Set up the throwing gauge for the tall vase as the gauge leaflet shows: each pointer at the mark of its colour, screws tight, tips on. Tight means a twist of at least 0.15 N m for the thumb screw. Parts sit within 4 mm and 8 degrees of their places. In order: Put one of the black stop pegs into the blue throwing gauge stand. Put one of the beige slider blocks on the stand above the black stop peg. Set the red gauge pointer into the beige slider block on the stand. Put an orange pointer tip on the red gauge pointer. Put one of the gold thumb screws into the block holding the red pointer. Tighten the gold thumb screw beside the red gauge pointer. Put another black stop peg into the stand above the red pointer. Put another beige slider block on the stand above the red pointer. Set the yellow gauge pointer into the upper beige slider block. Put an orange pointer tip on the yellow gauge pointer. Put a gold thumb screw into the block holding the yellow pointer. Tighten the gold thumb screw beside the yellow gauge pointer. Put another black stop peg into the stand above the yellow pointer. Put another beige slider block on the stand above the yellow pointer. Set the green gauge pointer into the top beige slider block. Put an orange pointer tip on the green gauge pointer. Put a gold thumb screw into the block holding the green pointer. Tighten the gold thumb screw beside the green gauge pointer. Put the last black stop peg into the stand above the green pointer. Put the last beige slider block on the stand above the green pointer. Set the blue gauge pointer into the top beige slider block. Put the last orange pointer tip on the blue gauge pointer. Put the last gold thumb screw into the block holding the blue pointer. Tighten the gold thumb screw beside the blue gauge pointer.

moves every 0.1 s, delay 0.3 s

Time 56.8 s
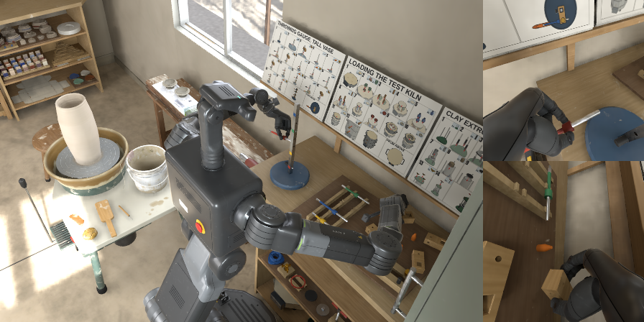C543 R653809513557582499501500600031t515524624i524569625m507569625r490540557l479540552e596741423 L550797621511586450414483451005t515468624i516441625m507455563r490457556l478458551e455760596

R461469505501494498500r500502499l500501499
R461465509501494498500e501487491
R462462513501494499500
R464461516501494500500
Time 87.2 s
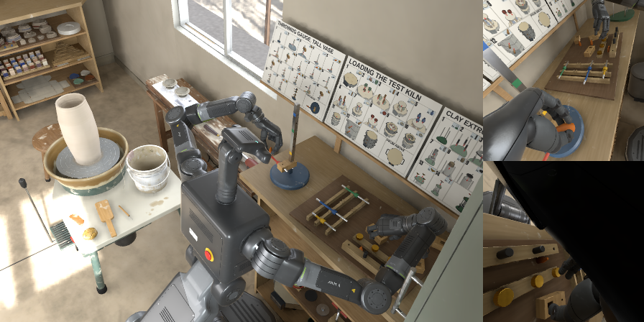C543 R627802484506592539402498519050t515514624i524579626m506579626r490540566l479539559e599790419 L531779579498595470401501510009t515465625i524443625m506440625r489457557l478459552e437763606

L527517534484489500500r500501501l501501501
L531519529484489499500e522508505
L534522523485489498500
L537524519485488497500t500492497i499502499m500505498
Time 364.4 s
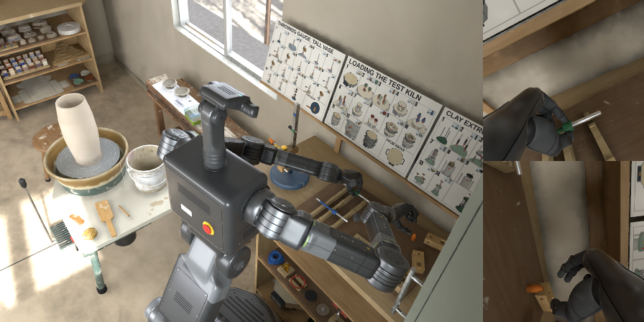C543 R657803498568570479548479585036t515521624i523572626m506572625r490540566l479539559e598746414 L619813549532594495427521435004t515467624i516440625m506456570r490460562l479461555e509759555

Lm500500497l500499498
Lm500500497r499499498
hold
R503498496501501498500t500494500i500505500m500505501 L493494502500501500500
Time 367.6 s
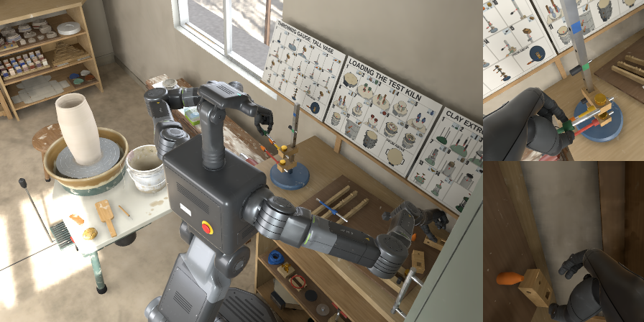C543 R682807492558576470559486579050t515515624i523579626m506579625r490540566l479539559e601746424 L527771597513596476411501455005t516467624i516440625m507455563r490457556l478458550e419734596

L499499499501500500500
hold
R499500500
R498508500500499500500
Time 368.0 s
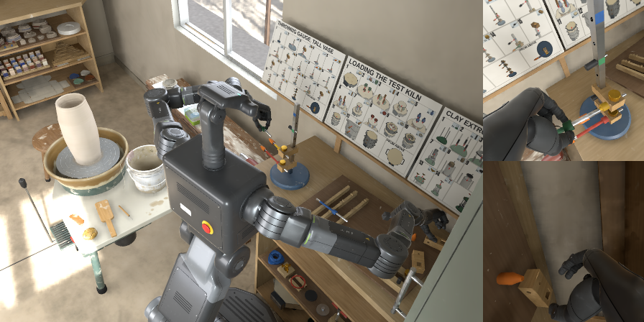C543 R681807492558576470559486579050t515515624i523579626m506579625r490540566l479539559e601746423 L525772605513596473410500456005t516467624i516440625m507455563r490457556l478458550e419734596

R498516500500498501500
R499518500500498501500 Lt501487496
R499516500501499501500
R499515500501499501500
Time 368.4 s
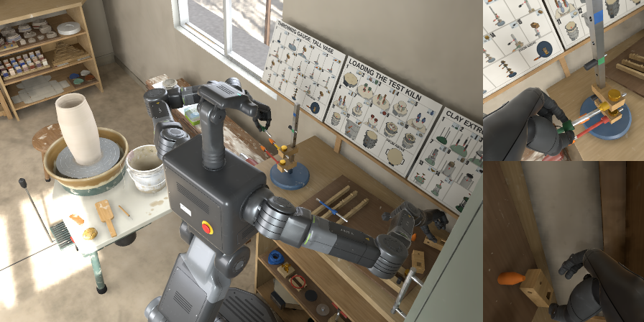C543 R681808492558576470559486579050t515515624i523579626m506579625r490540566l479539559e601747424 L525772605513596474410500456005t516467624i516440625m507455563r490457556l478458550e419734596

R499513500501500501500t500504500i500497500m500497500
R499508500t500506500i500495500m500495500
R499502499i500494500m500495500
Rt500504500i500494500m500495500
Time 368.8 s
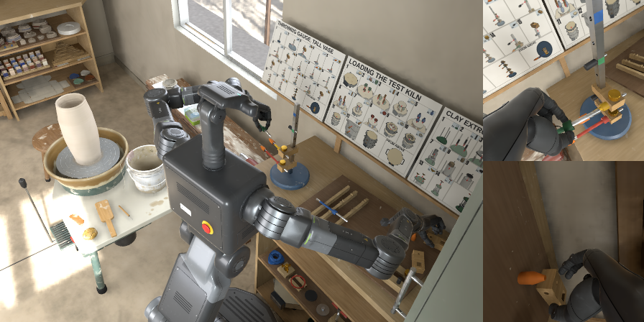C543 R681816492557577472558486580050t515515624i523579626m506579625r490540566l479539559e600750425 L525772605513596474410500456005t516467624i516440625m507455563r490457556l478458550e419734596

Rt500504500i500494500m500495500
R499499499500500499500t500504500i500494500m500495500
R499499499499500499500t500501500i500494500m500499500
Rt500504499i500497499m500498499
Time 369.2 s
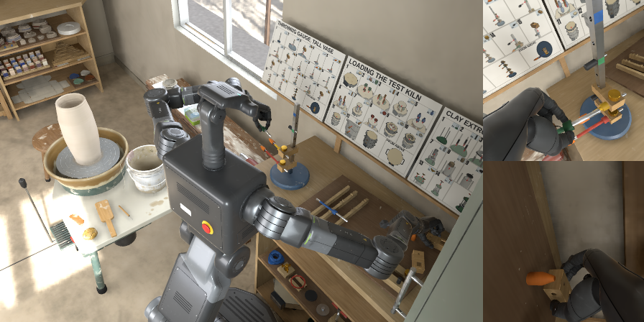C543 R681819492557577472558486580039t515520624i523574626m506574625r490540566l479539559e600751426 L525772605513596474410500456005t516467624i516440625m507455563r490457556l478458550e419734596

R499499500t501513497i500494498m500495498r500501498l500500498
R499499500500500499500t502522494i499491497m500491497r500500497l501500497
R499498500t502522494i499490497m500491497r500500497
R499495500t502522494i498489497m499490497r500500497l501501497
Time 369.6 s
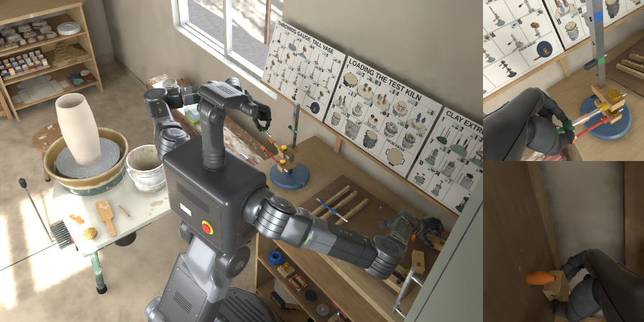C543 R681818492558577471558487580034t515521625i524568626m506571625r490540566l479539559e600751426 L525772605513596474410500456005t516467624i516440625m507455563r490457556l478458550e419734596

R499491499r500500497
R500487499r500500497l500500498
R500483500m500490497r500500497l500500498 Lt500487495
R499479500
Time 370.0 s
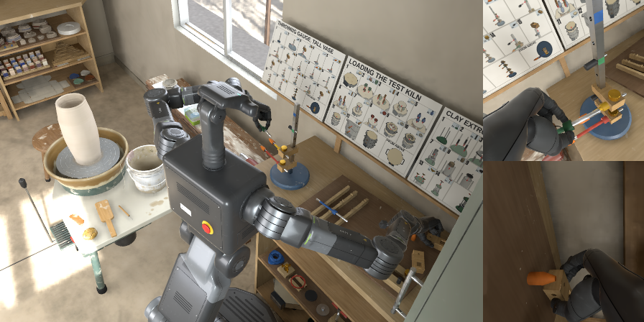C543 R681818492558576471558486580031t515523624i524568625m506570625r490540562l479539556e600751426 L525772605513596474410500456005t516467624i516440625m507455563r490457556l478458550e419734596

R499478500r500501498l500501498
R499484499
hold
Rr500501499l500501499
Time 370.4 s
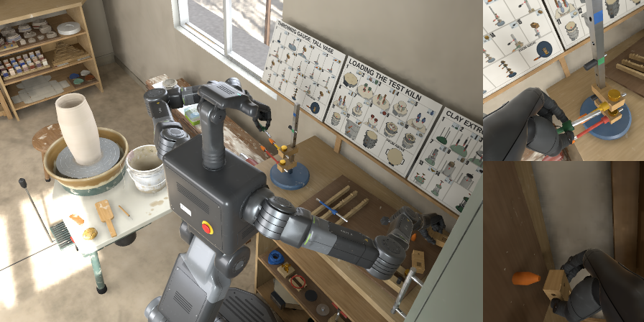C543 R681812492558576471558486580031t515523624i523568625m506570625r490540559l479540553e601749424 L525772605513596474410500456005t515467624i516440625m507455563r490457556l478458550e419734596

hold
hold
R491497489497497494500r499501499
R483494479495494489500
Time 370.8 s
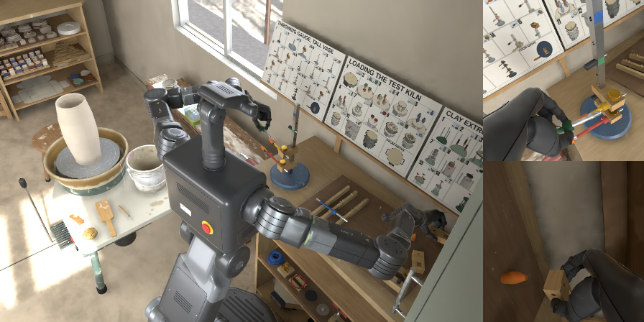C543 R681808492558576471558486580031t515523624i523568625m506570625r490541557l478541552e601747423 L525772605513596474410500456005t515467624i516440625m507455563r490457556l478458550e419734596

R475489476495491486500
R471484483496490484500
R465479494497489484500
R462474505498489485500e494489479
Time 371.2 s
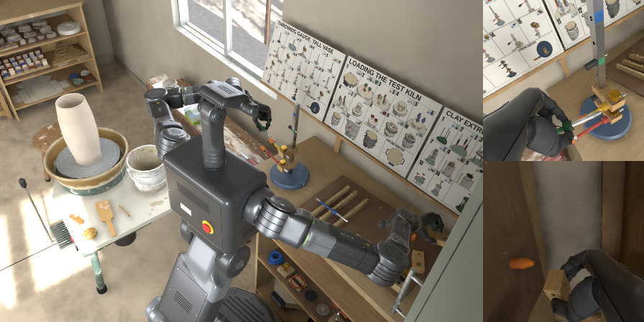C543 R677807487567569471552485584031t515523624i523568625m506570625r490542556l478541551e599747417 L525772605513596474410500457005t515467624i516440625m507455563r490457556l478458550e419734596

R460470515499489488500
R459468522499489490500
R461468526500490493500
R462467529501490495500 Lt502487496
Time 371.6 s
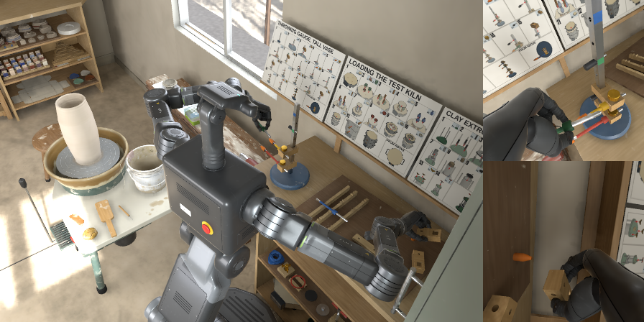C543 R663797486584551481534479592031t515523624i523568625m506570625r490542556l478541551e596743405 L525772605513596474410500456005t515467624i516440625m507455563r490457556l478458550e419734596

R464468530501491497500
R464469532501491499500
R464469532501491500500e506498512
R463469533501491500500e508497517
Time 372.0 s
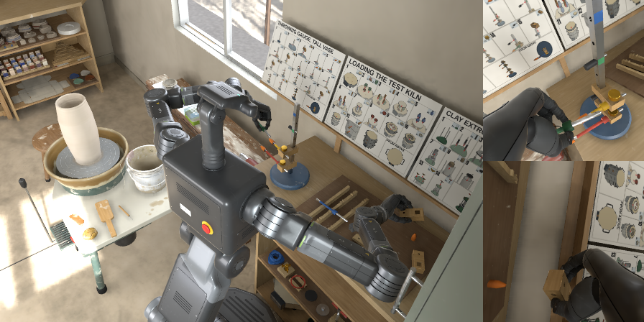C543 R650786496590544493520476595031t515523624i523568625m506570625r490542556l478541551e595741403 L525772605513596474410500456005t515467624i516440625m507455563r490457556l478458550e419734596

R465470532501492501500
R465470533500492502500
R464469533500492502500
R464469532500492502500
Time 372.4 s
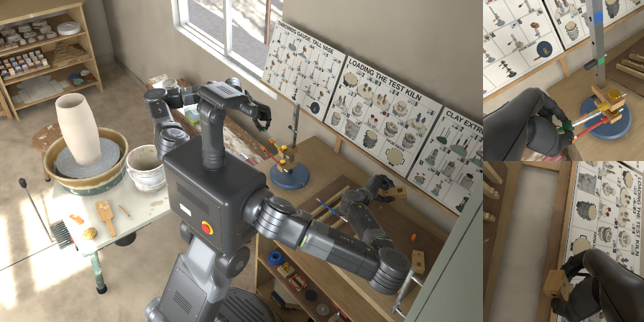C543 R633772512590543506506474597031t515523624i523568625m506570625r490542556l478541551e598740408 L525772605513596474410500456005t515467624i516440625m507455563r490457556l478458550e419734596

R464469532500492503500
R464469532500492504500
R464470532499492504500e508491538
R463470532499492504500e507487541
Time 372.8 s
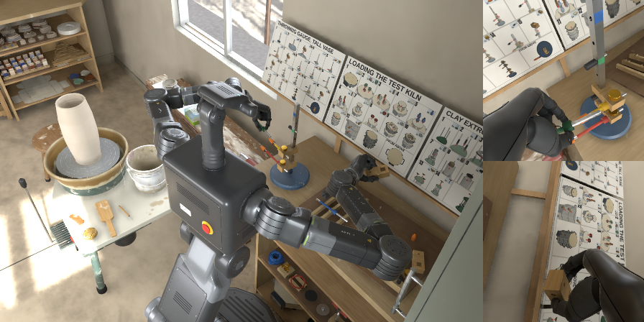C543 R619760526588546516496475597031t515523624i523568625m506570625r490542556l478541551e601741418 L525772605513596474410500456005t515467624i516440625m507455563r490457556l478458550e419734596

R463470531499492504500
R463470531499492505500
R463469531498491505500
R462470530498491505500
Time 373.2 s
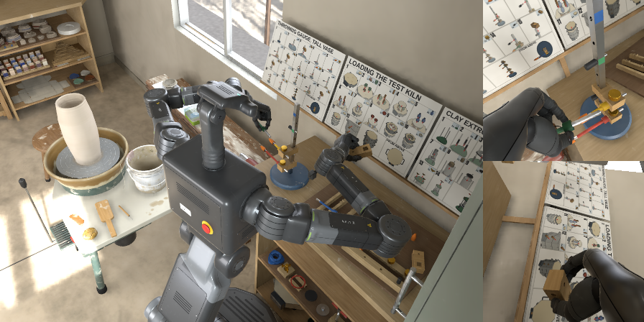C543 R606749539583550524487475596031t515523624i523568625m506570625r490542556l478541551e605738434 L525772605513596474410500456005t515467624i516440625m507455563r490457556l478458550e419734596

R462471529498492505500
R461471530497492506500e491478544
R460471529497492506500e488475543
R460472528497491505500
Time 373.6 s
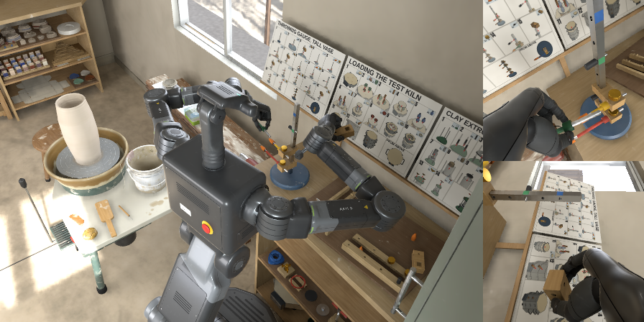C543 R591738553576556532478477595031t515523624i523568625m506570625r490542556l478541551e605732452 L525772605513596474410500456005t515467624i516440625m507455563r490457556l478458550e419734596

R460473528496491505500
R460472528496491505500
R459475527495491506500
R459479526495490505500
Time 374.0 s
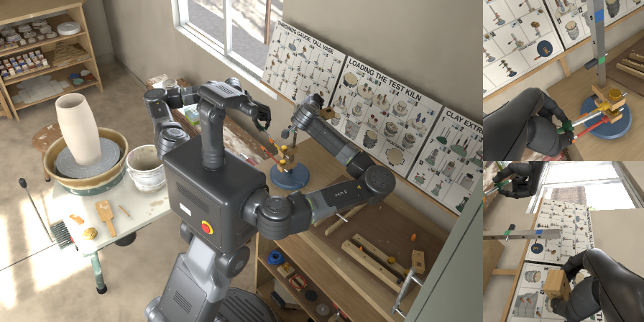C543 R574727566567564537469479593031t515523624i523568625m506570625r490542556l478541551e600723470 L525772605513596474410500456005t515467624i516440625m507455563r490457556l478458550e419734596

R463488522495490504500
R470498516495490503500
R483508508496493502500
R494513502
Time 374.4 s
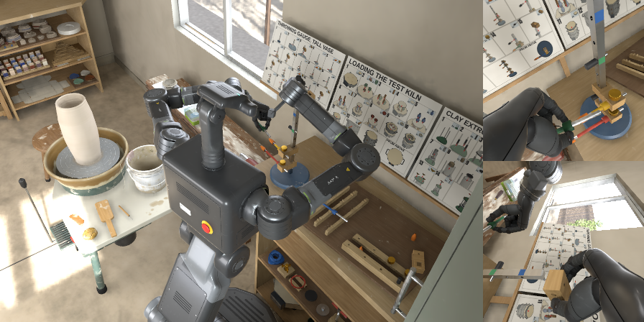C543 R555717580556572541456484589031t515523624i523568625m506570625r490542556l478541551e591715486 L525772605513596474410500456005t515467624i516440625m507455563r490457556l478458550e419734596

R500510498
R500503498
hold
R499499498
